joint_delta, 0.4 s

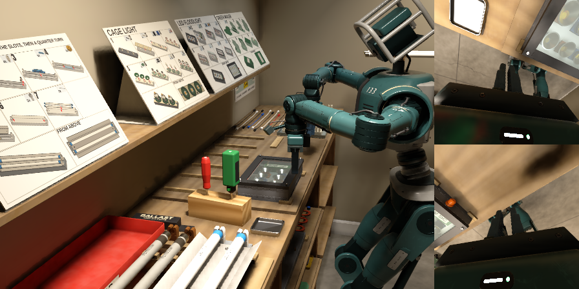R joints 100 62 -94 137 -83 90 104, 312 -210 137, 1 0 -100, -50 -86 -1, 17. L joints 99 68 -92 122 -83 94 54, 372 279 149, -1 0 -100, 0 -100 0, 6. Torso joints 399. Base. Camera 374 1756 675, 16 -94 -29, -99 -16 -2

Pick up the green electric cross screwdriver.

L535437537339529570362554 B500500500
